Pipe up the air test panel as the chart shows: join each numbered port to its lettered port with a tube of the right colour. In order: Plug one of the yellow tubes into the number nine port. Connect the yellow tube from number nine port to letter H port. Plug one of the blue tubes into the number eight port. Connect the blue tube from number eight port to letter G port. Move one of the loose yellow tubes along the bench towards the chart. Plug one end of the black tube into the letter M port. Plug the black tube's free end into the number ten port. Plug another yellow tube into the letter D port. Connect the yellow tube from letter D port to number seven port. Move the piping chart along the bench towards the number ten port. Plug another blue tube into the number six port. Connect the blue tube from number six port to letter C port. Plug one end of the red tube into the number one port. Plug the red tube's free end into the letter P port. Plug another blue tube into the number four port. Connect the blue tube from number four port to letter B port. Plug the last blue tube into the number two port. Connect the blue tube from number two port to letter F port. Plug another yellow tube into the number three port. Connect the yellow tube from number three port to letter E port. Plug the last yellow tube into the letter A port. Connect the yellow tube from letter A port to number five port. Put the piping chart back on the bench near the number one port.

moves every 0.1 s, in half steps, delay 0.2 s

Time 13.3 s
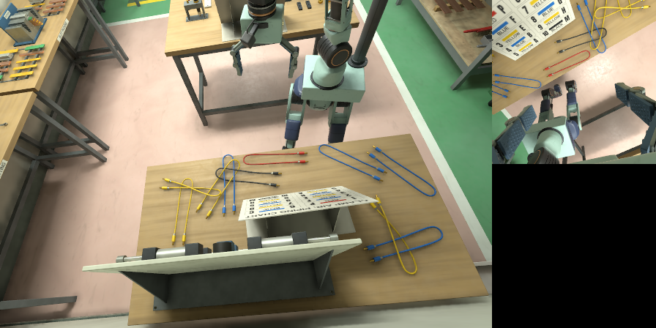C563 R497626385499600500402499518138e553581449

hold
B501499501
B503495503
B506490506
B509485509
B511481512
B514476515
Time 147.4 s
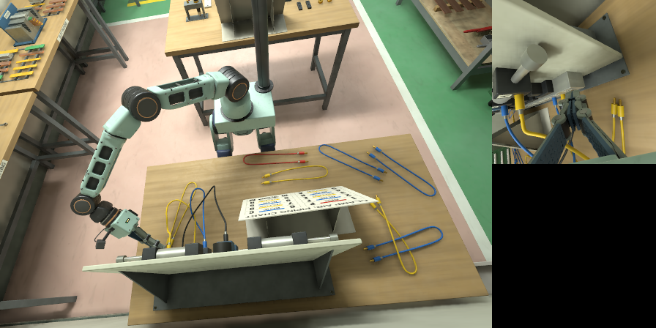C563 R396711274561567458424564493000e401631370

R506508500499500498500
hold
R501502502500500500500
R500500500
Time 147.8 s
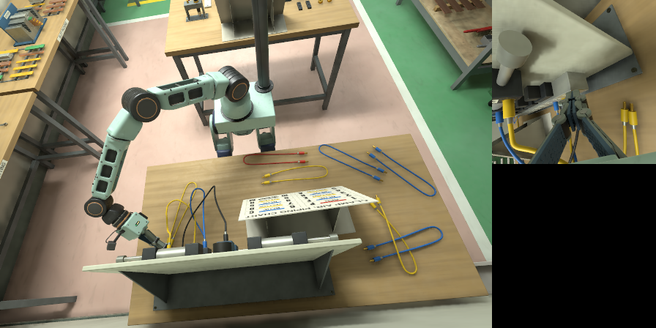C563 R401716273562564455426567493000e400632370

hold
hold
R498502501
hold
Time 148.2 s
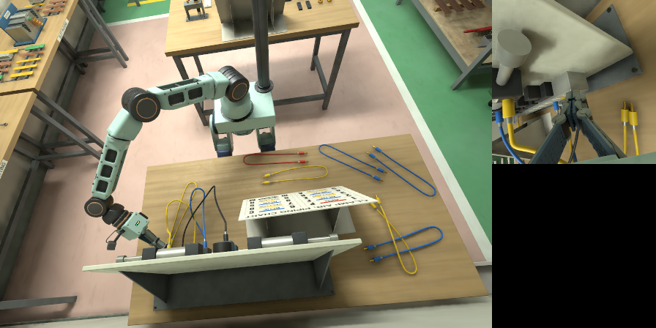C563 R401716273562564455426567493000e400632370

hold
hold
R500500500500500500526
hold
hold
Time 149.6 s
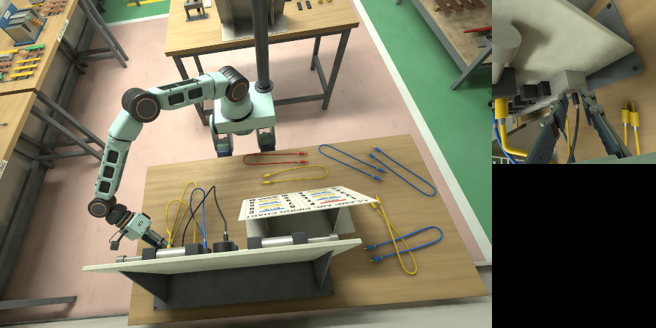C563 R403719273562564455426567493026e400632370

R513516502
R507508502
hold
hold
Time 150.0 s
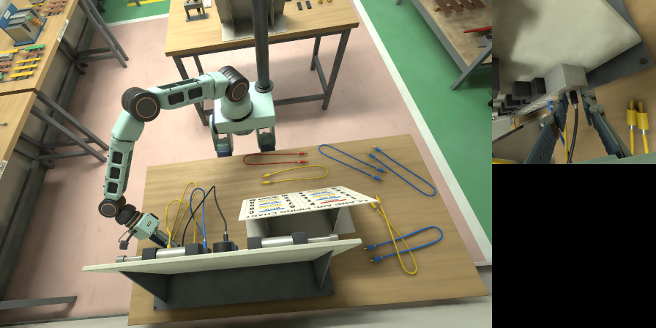C563 R407723274562564454426567493026e400632370

hold
hold
R500500500500500500474
hold
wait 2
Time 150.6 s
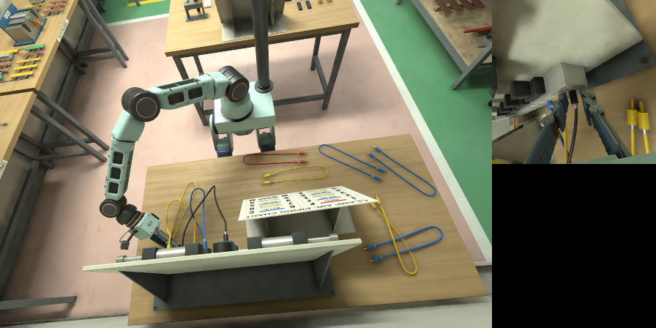C563 R407724274562564454426567493023e400632370

hold
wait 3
R499500496
R497498492
R498496482
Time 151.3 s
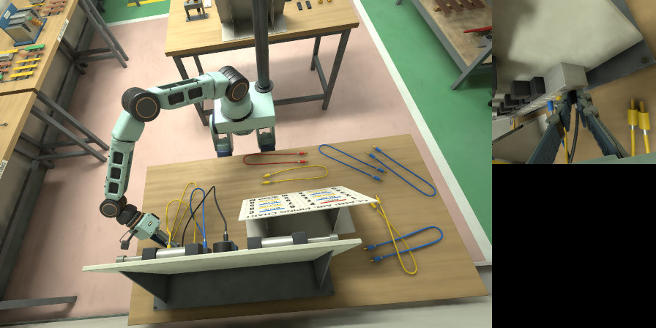C563 R408724274562564454426567493013e400632370

R497496473
R497496473
R498496475
R498498488
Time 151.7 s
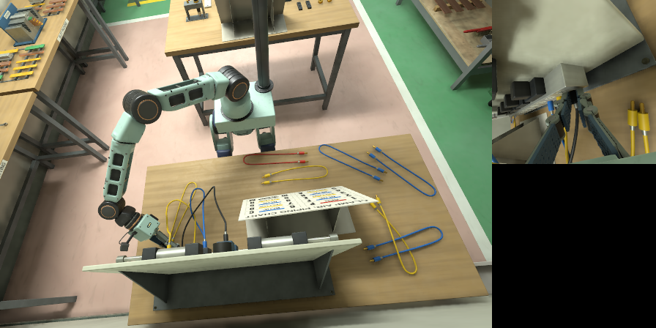C563 R408723273563565457426567493013e401633369

R499500498
R500500500
R499500503
hold
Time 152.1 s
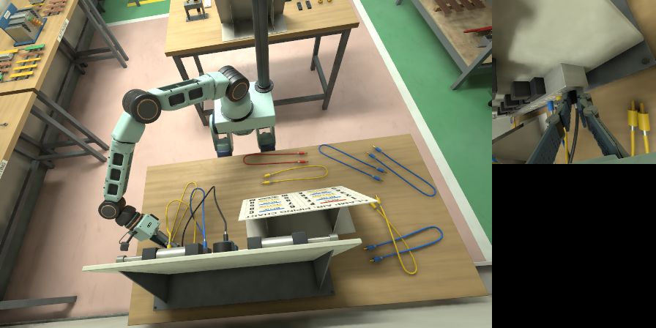C563 R408724273562564455426567493013e401632370

hold
R498500501500500500513
hold
hold
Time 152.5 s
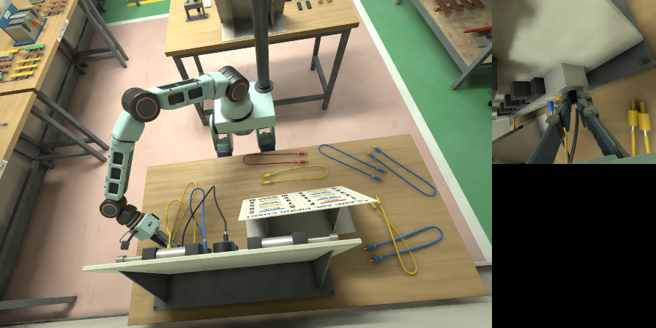C563 R408724273562564454426567493013e400632370

hold
R488494502500502500500
R466482505498502501500
R443470513498504505500
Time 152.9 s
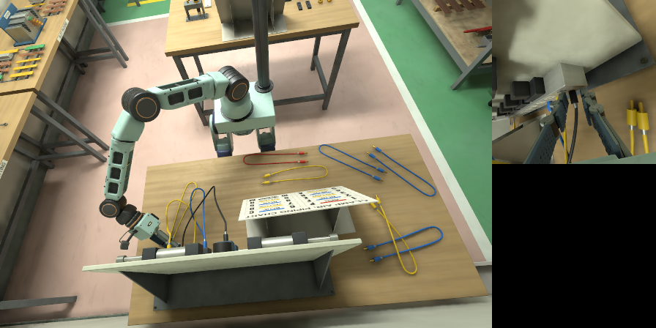C563 R407723274562564454426567494026e400632370

R430466518498508511500
R441468520498512520500
R472476522499514528500
R492478526501514534500
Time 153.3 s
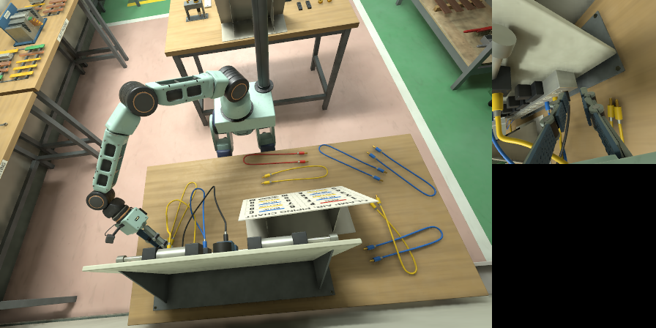C563 R394717277555567450421562496026e399629374

R493474530502512537500
R493474530505510539500
R498484526504510537500
R501498521504510537500
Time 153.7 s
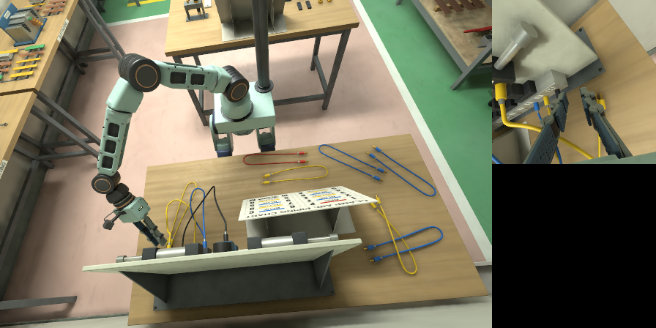C563 R391712282531578446409540505026e408612381

R498514520504512537500
R496534512505510534500
R492554507505508528500
R492562503505504520500
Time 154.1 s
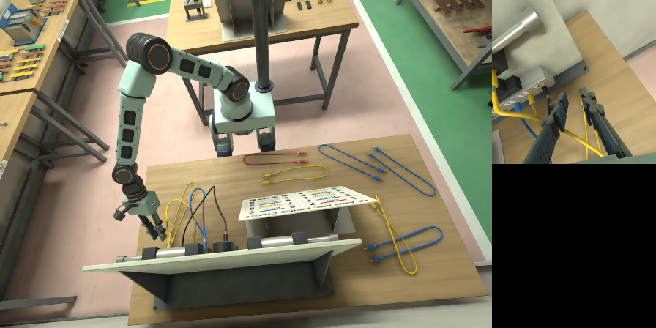C563 R391713287504584446402514513026e421600384

R495560504504502511500
R500538500502500506500
R500518500
hold
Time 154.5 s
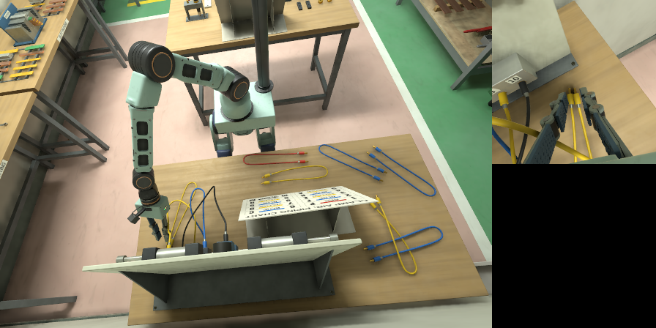C563 R390725287492585449401501516026e422602379

hold
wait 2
R499508522512500498500
R498518543524500496500
R498528545527500497500
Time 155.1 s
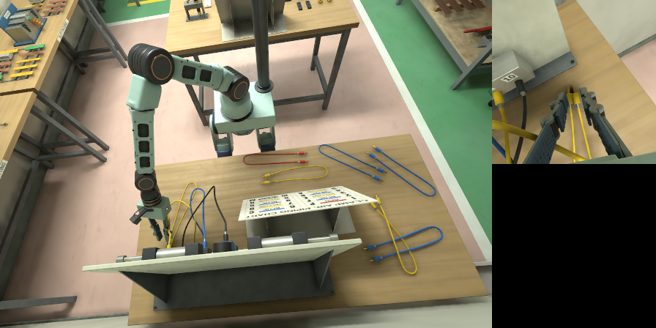C563 R390726287492585449401500516026e422603378

R497536539523502499500
R499538528516502499500
R502528512508500499500
R511518502
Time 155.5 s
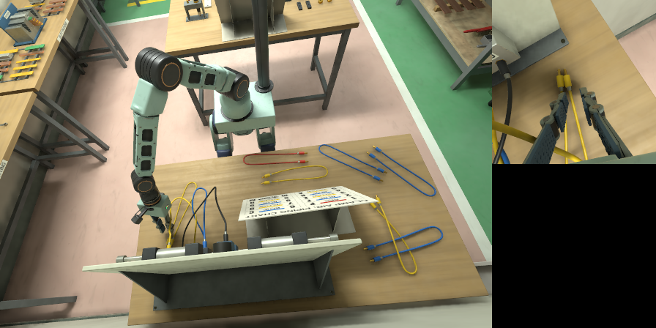C563 R389732296494593464401500517026e428604372

R520506497
R522500497
R518500496
R510500499
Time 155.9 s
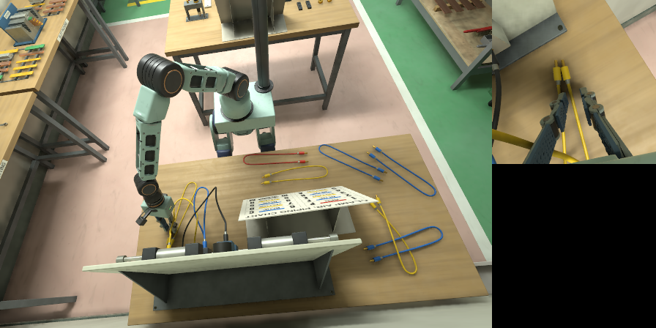C563 R392736298494594467401500517026e429605369

R504500499
R493500492496500501500
R484500484490500501500
R485500480488500502500
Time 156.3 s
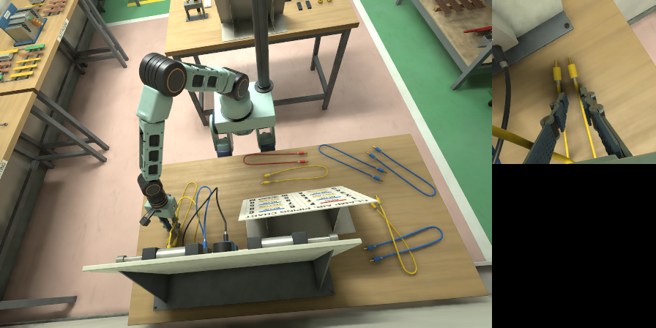C563 R394736297494594467401500517026e431605369

R488500479486500503500
R493500475484500503500
R494500477486500503500
R496500476485500501500
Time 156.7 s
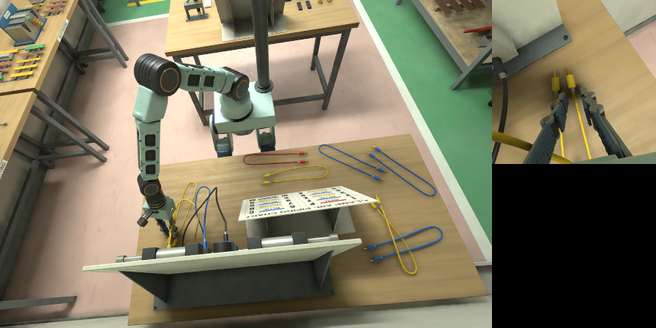C563 R391736293493591460401500517026e425606371

R498500475485500501500
R497500486
R500500494496500501500
hold
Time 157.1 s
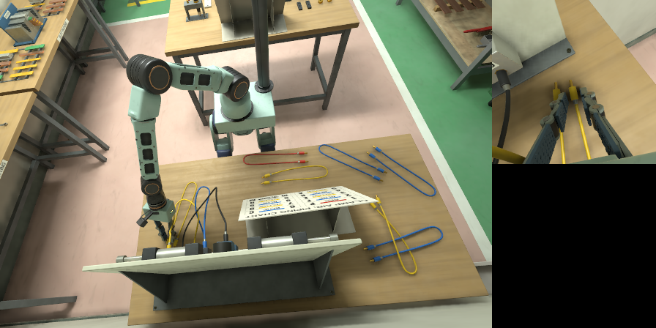C563 R390736288492586450401500517026e418608375

hold
hold
hold
R500500500500500500474
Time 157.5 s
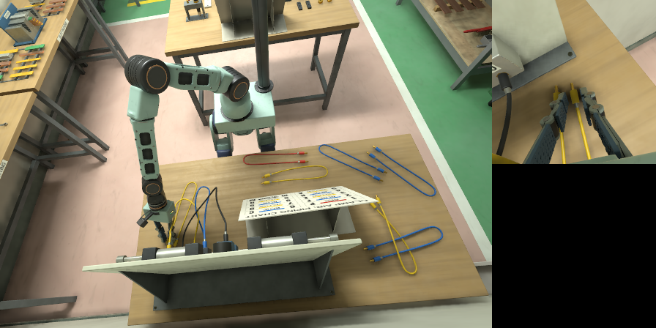C563 R390736287491586449401500517026e417609375

hold
hold
hold
hold
hold
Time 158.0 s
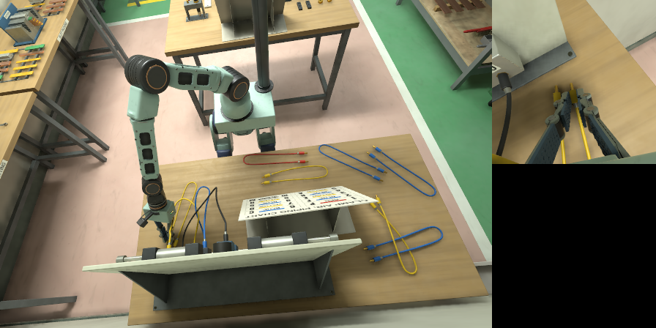C563 R390736287491586449401500517013e416609375

R492494501
R474478498
R455460498503498501500
R441444499503494501500
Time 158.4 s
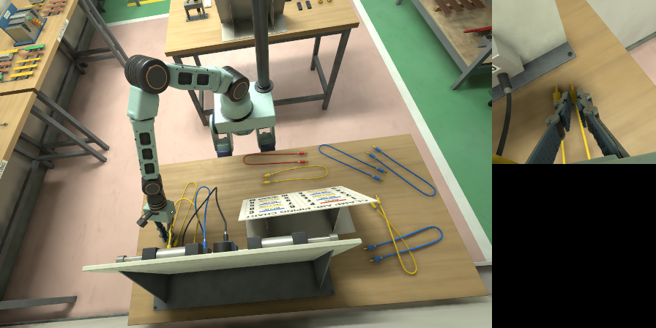C563 R390735287491586449401500517013e416608376

R439430502503492503500
R447418512505490502500
R462404517505490502500
R476400523503490503500e531462529
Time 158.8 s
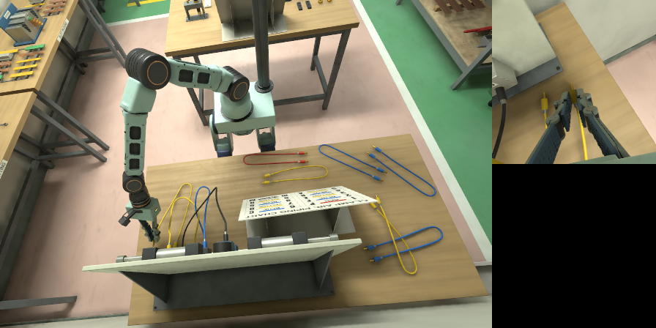C563 R378724287492586450401498513013e418605378

R485398524503490501500
R493396523502490499500
R494398525502492499500
R498398526499492498500
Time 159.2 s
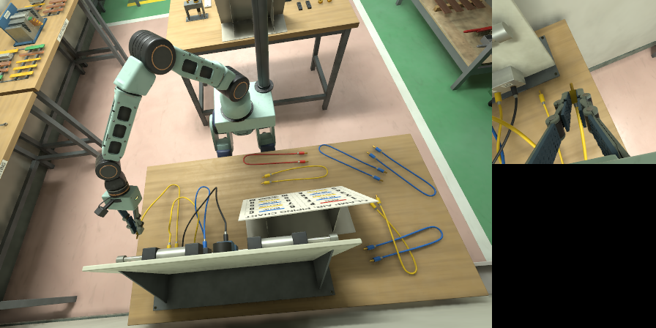C563 R373703292494588452400496506013e424598384

R502398525499490498500
R507396525499490498500
R514400523501492497500
R525400519501492497500
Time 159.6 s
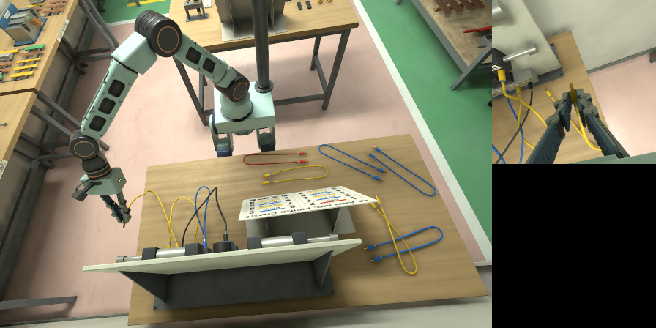C563 R372680298498588452400497499013e430591393

R542412513499492498500
R568436500497494497500
R588466485497496497500
R596496471
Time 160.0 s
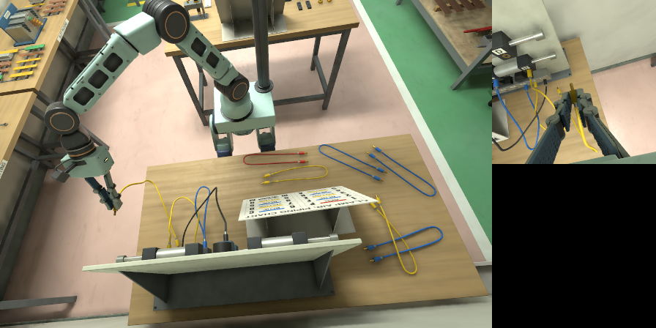C563 R377659302501588452400498493013e437586399

R591516463499500498500
R581528453
R566532446
R548532443
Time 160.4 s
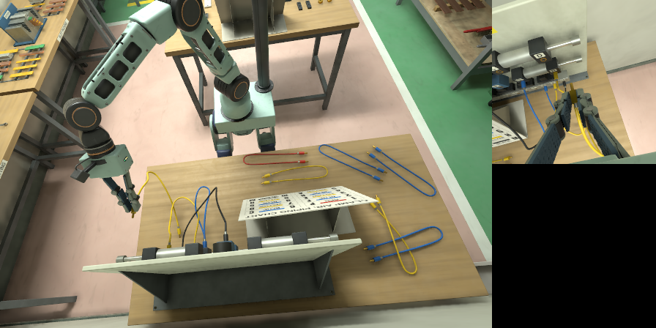C563 R397656297503587450400499492013e445583402

R534528446
R520522453499498498500
R511514464
R504506482
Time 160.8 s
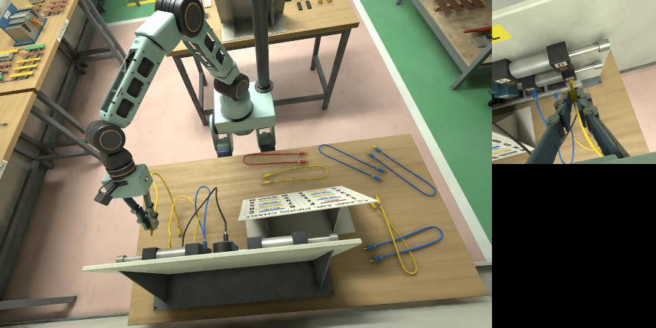C563 R409663285504587450400500492013e445585396

hold
hold
hold
hold
